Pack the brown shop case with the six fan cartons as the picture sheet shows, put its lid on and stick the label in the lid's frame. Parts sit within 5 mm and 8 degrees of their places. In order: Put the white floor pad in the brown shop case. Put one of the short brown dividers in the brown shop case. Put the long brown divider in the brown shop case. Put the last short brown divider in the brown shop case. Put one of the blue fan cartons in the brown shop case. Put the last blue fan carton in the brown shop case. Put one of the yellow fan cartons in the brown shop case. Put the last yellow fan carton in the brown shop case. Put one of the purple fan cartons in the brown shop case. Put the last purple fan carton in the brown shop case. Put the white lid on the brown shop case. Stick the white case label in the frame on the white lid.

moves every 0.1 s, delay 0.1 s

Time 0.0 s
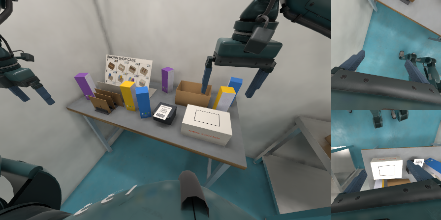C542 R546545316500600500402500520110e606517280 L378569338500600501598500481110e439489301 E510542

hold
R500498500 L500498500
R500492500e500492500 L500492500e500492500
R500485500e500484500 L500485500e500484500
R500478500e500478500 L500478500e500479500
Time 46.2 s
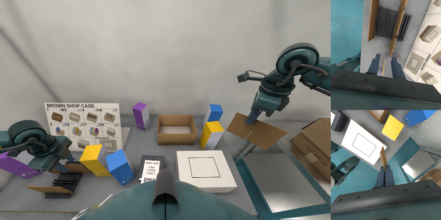C542 R580577317500600500564500577002e630541265 L401623299495600500501500600031e367543237 E500542

L497532511
L499530503
L500525500
L500519500
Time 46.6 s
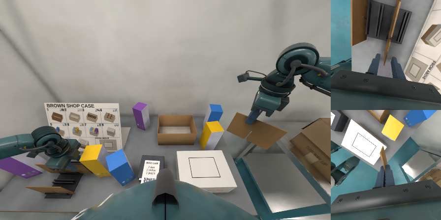C542 R580577317500600500564500577002e630541265 L400636303495600500501500600031e368544247 E500542

L500510500
hold
hold
L500500500500499500500
hold
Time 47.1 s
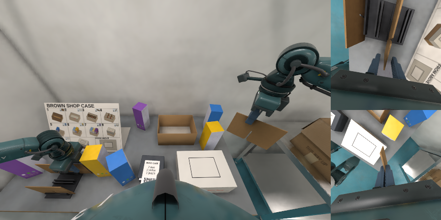C542 R580577317500600500564500577002e630541265 L400640303495600500501500600031e369545249 E500542

L500490500
L500471500
L500458501
L501454500
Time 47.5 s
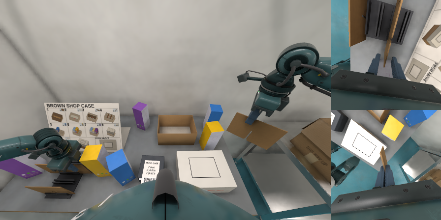C542 R580577317500600500564500577002e630541265 L400634303495600500500500600031e368544246 E500542

L505460500
L512470500
L513482500
L508493500
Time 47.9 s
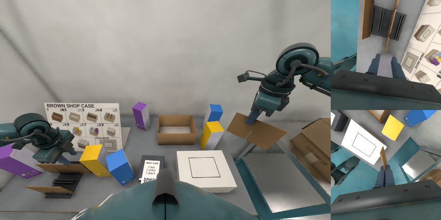C542 R580577317500600500564500577002e630541265 L402618303495600500500500600031e368543241 E500542

hold
hold
hold
L494512487500501500500
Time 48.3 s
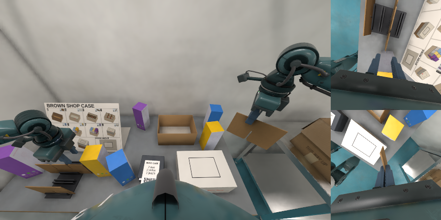C542 R580577317500600500564500577002e630541265 L404616303495600500500500600031e368542242 E500542

L488524474
L486530471
L489531477500501500500
L494531487
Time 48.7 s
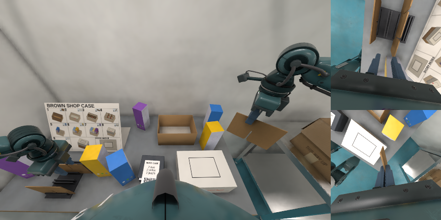C542 R580577317500600500564500577002e630541265 L400626294495600500501500600031e367543235 E500542

L498531495
L501526499
L500520500
L500511500
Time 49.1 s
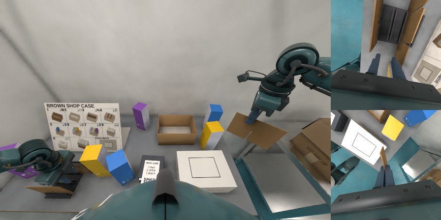C542 R580577317500600500564500577002e630541265 L399638292495600500502500600031e367543237 E500542

hold
hold
hold
L500481500
L500462501
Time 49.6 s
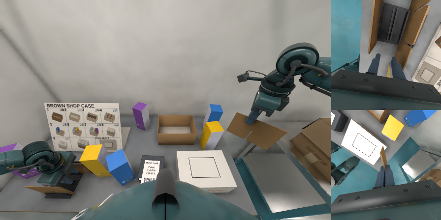C542 R580577317500600500564500577002e630541265 L399639292494600500502500600031e368544239 E500542

L501453501
L502456500
L508465499
L514475499500500500500
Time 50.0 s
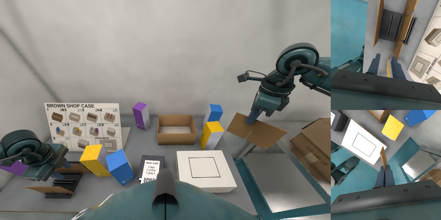C542 R580577317500600500564500577002e630541265 L399622292495600500502500600031e367542231 E500542

L511487500
hold
hold
L500500500
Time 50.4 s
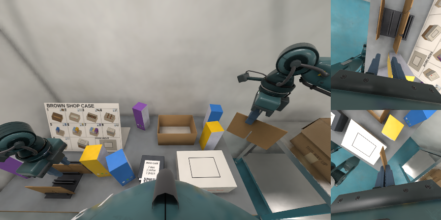C542 R580577317500600500564500577002e630541265 L403616292495600500502500600031e367541230 E500542

L500502502
L496513513
L491525525500499500500
L490531528
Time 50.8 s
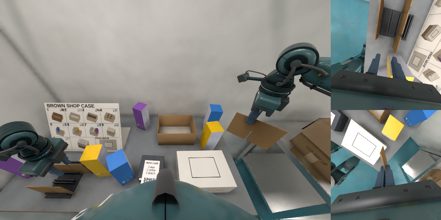C542 R580577317500600500564500577002e630541265 L402618294495600500502500600031e367542233 E500542

L491532523
L495532513
L499531505
L500526500
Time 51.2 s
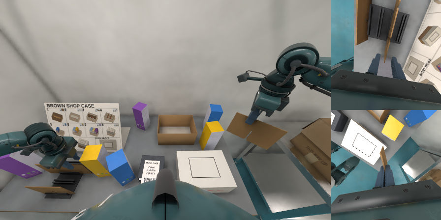C542 R580577317500600500564500577002e630541265 L399631303495600500501500600031e368545244 E500542

L500520499
L500511499
hold
hold
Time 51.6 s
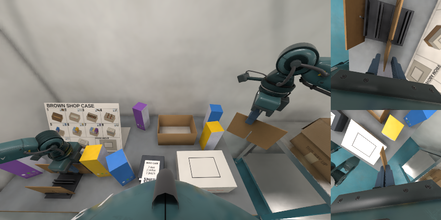C542 R580577317500600500564500577002e630541265 L399640303495600500501500600031e369547248 E500542

hold
L500481501
L500462501
L500453500
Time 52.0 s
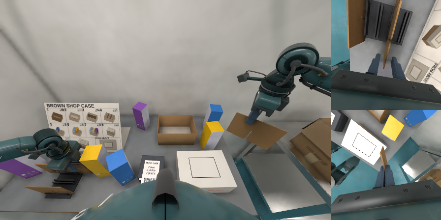C542 R580577317500600500564500577002e630541265 L399635303495600500501500600031e369546247 E500542

L502456499
L509465500
L514476500
L511487500
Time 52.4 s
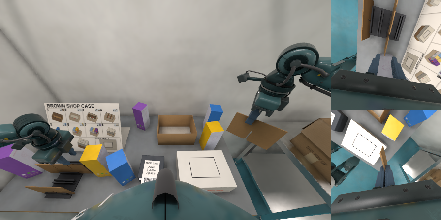C542 R580577317500600500564500577002e630541265 L402618303495600501501499600031e368543241 E500542

hold
hold
hold
L494521500
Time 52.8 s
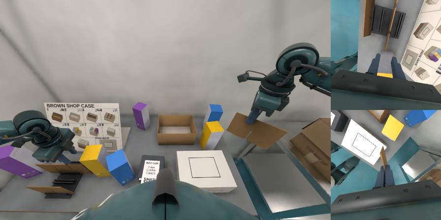C542 R580577317500600500564500577002e630541265 L403616303495600500501500600031e368543241 E500542

L489541500
L490547499
L494540500
L498531500e501504513
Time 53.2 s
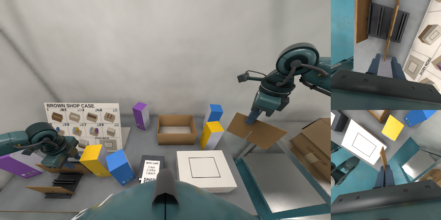C542 R580577317500600500564500577002e631541265 L400631303495600500501500600031e368545244 E500542

L500523499e502502511
L500512500
hold
hold
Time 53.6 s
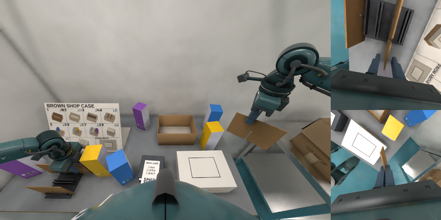C542 R580577317500600500564500577002e630541265 L400640303495600500501500600031e369546248 E500542

hold
L500500500500500500469
hold
hold
hold
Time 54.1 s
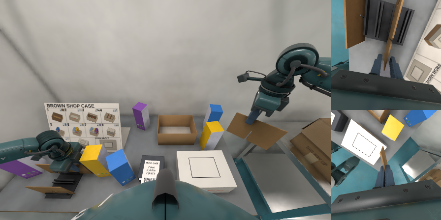C542 R580577317500600500564500577002e630541265 L400640303495600500501500600017e369546248 E500542

hold
hold
hold
hold
L500491500
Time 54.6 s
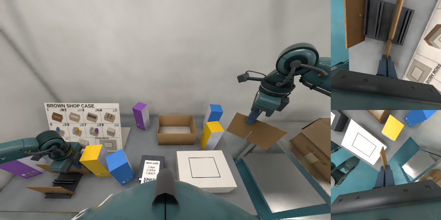C542 R580577317500600500564500577002e630541265 L400640303495600500501500600002e369546248 E500542

L500476501
L500460501
L500450501
L499446500
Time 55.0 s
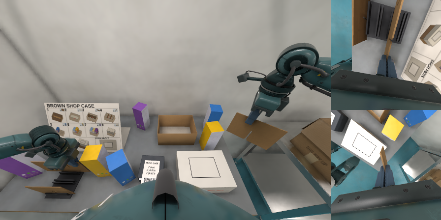C542 R580577317500600500564500577002e630541265 L400630303495600501501500600002e368544244 E500542

L499445500
L499444500
L500444500
L503446502499497501500
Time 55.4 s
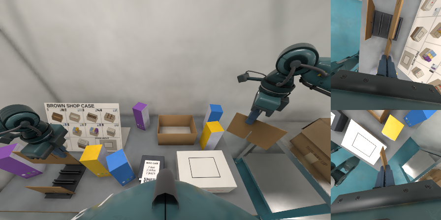C542 R580577317500600500564500577002e630541265 L400607303495600501501499600002e367542237 E500542

L508449506499492501500
L518462512500483500500
L529481519500473500500
L537495523500466500500e509494546
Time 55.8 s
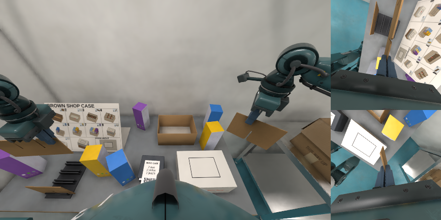C542 R580577317500600500564500577002e630541265 L403587306495600500489500599002e368540242 E500542

L540501524500464500500e512492547
L540502524501463500500e514492544
L540503524501463500500
L540503524500463500500
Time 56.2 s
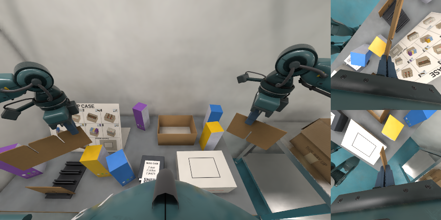C542 R580578317500600500564500577002e630541265 L420586315495600497442500581002e372537261 E500542

L540503524500463500500
L540503524501463500500
L540503524501463500500
L540502525501463500500
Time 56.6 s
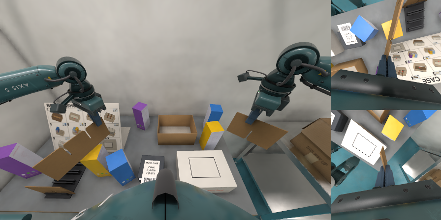C542 R580577317500600500564500577002e630540265 L437587325498600495408500540002e382536279 E500542

L540502525501463500500
L540504525501464500500
L540507524501464500500e533498528
L539510524501463500500e533499525
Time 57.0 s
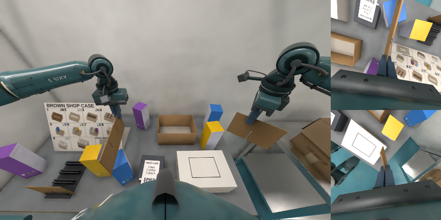C542 R580577317500600500564500577002e630540265 L454588336501600494401500487002e395536293 E500542

L540512525501463500500e534503523
L540514525501463500500e537505522
L540515525501463500500
L540516525501463500500
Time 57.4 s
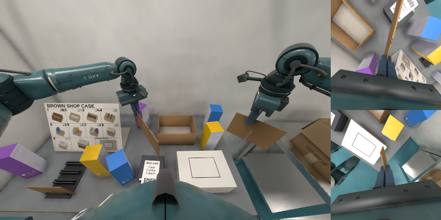C542 R580577317500600500564500577002e630541265 L471593346503600495421499438002e410537303 E500542

L539515525501464500500
L539515525501464500500
L539515525501463500500
L534513522501468499500
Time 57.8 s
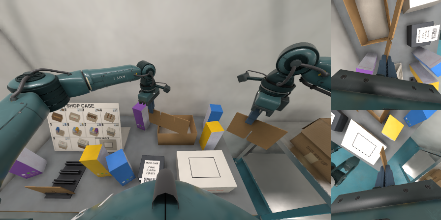C542 R580577317500600500564500577002e630540265 L488600356504600497464499407002e428540310 E500542

L524509515501478500500
L513505509501487500500
L505502504
hold
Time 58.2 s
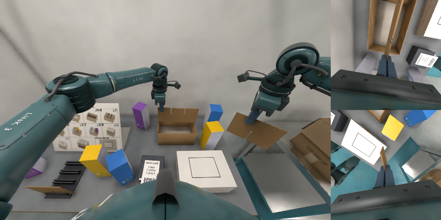C542 R580577317500600500564500577002e630540265 L499604363505600499498500400002e442543311 E500542

hold
L499504506500508500500
L499507512500515500500
L500510515500518500500
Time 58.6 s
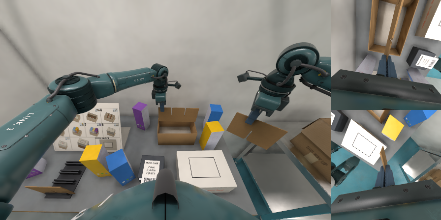C542 R580577317500600500564500577002e630541265 L499604364505600500495500400002e443543312 E500542

L500510514501517500500
L500513508501510500500
L500516501500502500500
L499515494500492500500
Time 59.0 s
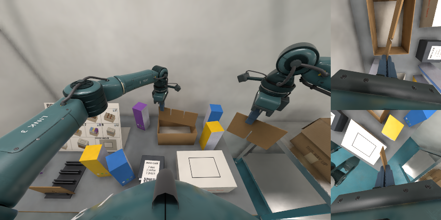C542 R580577317500600500564500577002e630541265 L499609369505600499473500404002e450546311 E500542

L499512489500485499500
L497511486500482499500
L498514486500483500500
L499526491500489500500
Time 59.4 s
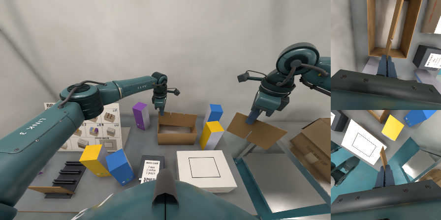C542 R580577317500600500564500577002e630541265 L498615365506600500490500400002e445549311 E500542

L500539497
L500545500
L500542500
L500531500
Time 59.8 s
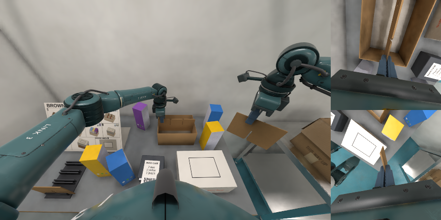C542 R580577317500600500564500577002e630541265 L498629363506600500500500400002e445556310 E500542

L500520500
L500509501
L501503500
hold
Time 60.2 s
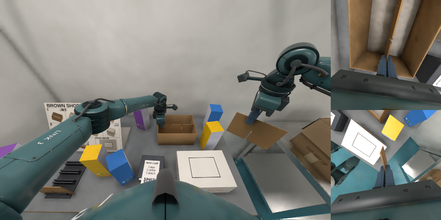C542 R580577317500600500564500577002e630541265 L498639363506600500500500400002e448561309 E500542

hold
R488504509500485500500
R477508518500470500500
R471510523500463500500
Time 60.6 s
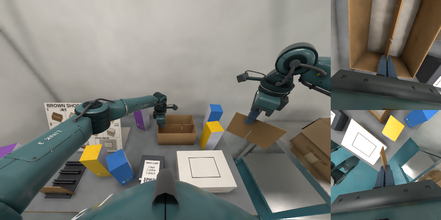C542 R578578318500600500558500582002e629541267 L498639363506600500500500400002e448561309 E500542

R471510523500463500500
R472510523500463500500
R472510523500463500500
R472510522500463500500
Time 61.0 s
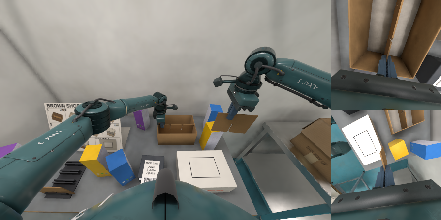C542 R566582328500600500507500600002e621543280 L498639363506600500500500400002e448561309 E500542

R472510522501463500500e478502523
R472510522501463501500e477499522
R472510523500464501500e476501521
R472513522500463500500
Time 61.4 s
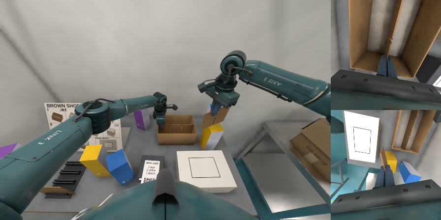C542 R554586337500600500455500589002e611544291 L498639363506600500500500400002e449561309 E500542

R471516522500463500500
R471521522501463500500
R472524522501463501500
R472526522500463501500
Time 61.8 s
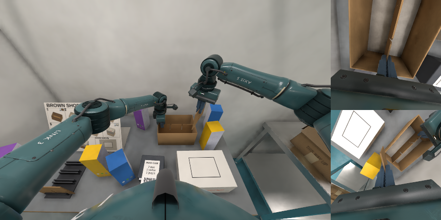C542 R542593347500600500415500553002e599546299 L498639363506600500500500400002e448561309 E500542

R473525522500465500500
R479520517501473500500
R486513511501482500500
R494506505501491500500
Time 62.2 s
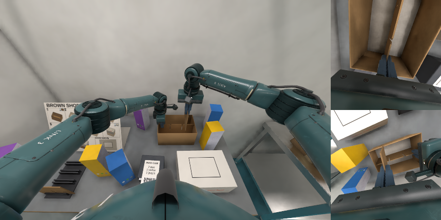C542 R532603356500600500400500508002e587550305 L498639363506600500500500400002e449561309 E500542

hold
hold
R499502500500507501500
R498505500499515501500
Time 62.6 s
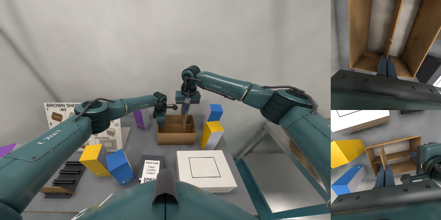C542 R530604357500600500400500499002e585550306 L498639363506600500500500400002e448561309 E500542

R498507501499518500500
R497507501500518500500
R497509500500516500500
R498512500500513500500
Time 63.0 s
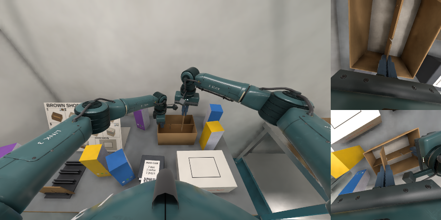C542 R529607357500600500403500523002e584552306 L498639363506600500500500400002e448561309 E500542

R500514500500503500500
R502514500500493500500
R503512500500486500500
R504510499500483500500
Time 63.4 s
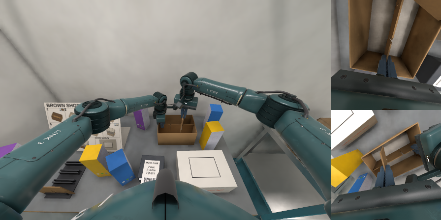C542 R529612357500600500404500528002e583554306 L498639363506600500500500400002e448561309 E500542

R504508499500483500500
R504510499500484500500
R502517500500489500500
R501525500
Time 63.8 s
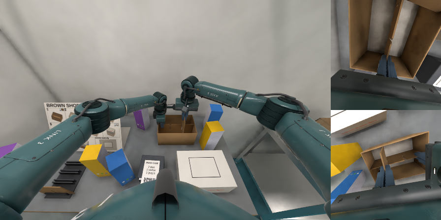C542 R531616357500600499400500505002e584556305 L498639363506600500500500400002e448561309 E500542

R499530500
R499530500
R499530500
R500529500
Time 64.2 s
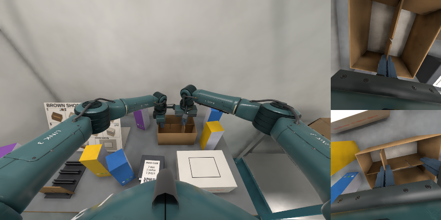C542 R531628357500600499400500501002e582561304 L498639363506600500500500400002e448561309 E500542

R500525500
R500518500
R500509500
hold
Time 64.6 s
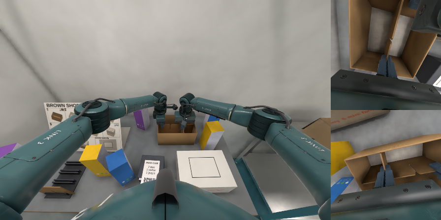C542 R531638357500600499400500501002e580566304 L498639363506600500500500400002e448561309 E500542

hold
R500500500500500500524 L500500500500500500524
hold
hold
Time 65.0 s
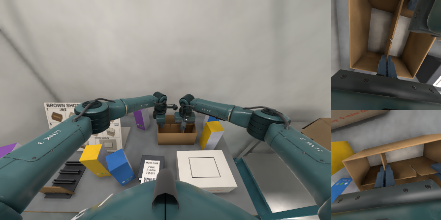C542 R531639357500600500400500501007e580566303 L498639363506600500500500400002e448561309 E500542

hold
hold
hold
R500496500 L499496500
